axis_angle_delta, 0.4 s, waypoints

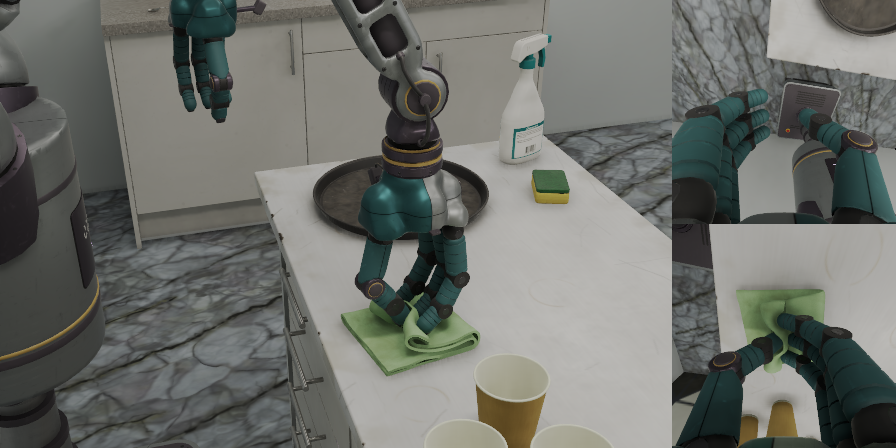R 646 -308 52, 0 0 -100, 98 19 0, 5, tips 0 -16 231, 37 1 233, 0 17 235, -37 5 233. L 434 292 193, 0 0 -100, 15 -99 0, 52, tips 0 42 232, 37 -39 235, 0 -38 234, -37 -39 235. Camera 294 -1330 783, 20 86 -48, 97 -24 -3

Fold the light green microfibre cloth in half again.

right position: -0.5 -0.1 0.0; rotation: 0.00 0.02 -1.00 2.9; gripper: 0.0; thumb: 0.0 0.7 -0.3; index: 0.0 -0.2 -0.1; middle: 0.0 -0.7 -0.3; ring: 0.0 -0.1 -0.1
left gripper: 5.2; thumb: 0.0 0.0 0.0; index: 0.0 0.0 0.0; middle: 0.0 0.0 0.0; ring: 0.0 0.0 0.0
